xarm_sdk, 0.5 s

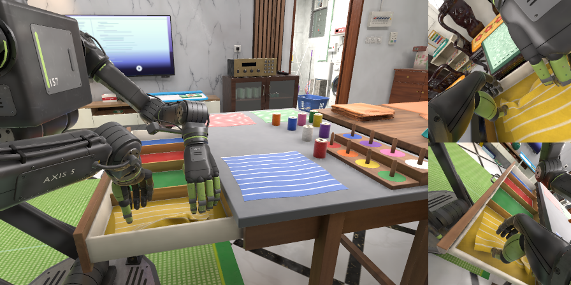R 264 -152 708, 0 0 -100, -15 99 0, 34, tips 15 22 124, 21 71 125, 4 71 125, -13 71 122, -28 74 109. L 412 -129 708, -1 0 -100, -15 99 0, 33, tips 15 -23 124, 21 -71 125, 4 -71 125, -12 -71 122, -28 -74 109. Base. Camera 444 -639 1041, 3 94 -33, 100 -4 -2
right.set_servo_cartesian([264.0, -152.5, 708.1, -179.9, 0.0, -171.4])
right.set_gripper_position(300)
right.move_thumb(15.1, 22.4, 124.4)
right.move_index(20.8, 71.2, 125.2)
right.move_middle(4.0, 71.4, 125.3)
right.move_ring(-12.8, 71.4, 121.7)
right.move_little(-27.8, 73.8, 109.2)
left.set_servo_cartesian([412.4, -129.2, 707.6, 179.8, -0.3, -171.2])
left.set_gripper_position(296)
left.move_thumb(15.0, -22.7, 124.2)
left.move_index(21.2, -71.1, 125.3)
left.move_middle(4.3, -71.3, 125.5)
left.move_ring(-12.4, -71.5, 121.7)
left.move_little(-27.6, -73.6, 109.3)
base.move(0.0, 0.0, 0.0)

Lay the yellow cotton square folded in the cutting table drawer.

right.set_servo_cartesian([263.7, -151.9, 743.6, -179.9, -0.1, -171.4])
right.move_thumb(15.3, 22.4, 124.4)
right.move_index(20.9, 70.5, 125.0)
right.move_middle(4.3, 70.8, 125.4)
right.move_ring(-12.7, 70.6, 121.6)
right.move_little(-27.8, 74.0, 109.3)
left.set_servo_cartesian([413.2, -130.4, 743.9, 179.8, -0.4, -171.2])
left.set_gripper_position(295)
left.move_thumb(15.1, -22.9, 124.2)
left.move_index(21.2, -70.6, 125.3)
left.move_middle(4.3, -71.2, 125.5)
left.move_ring(-12.3, -71.1, 121.7)
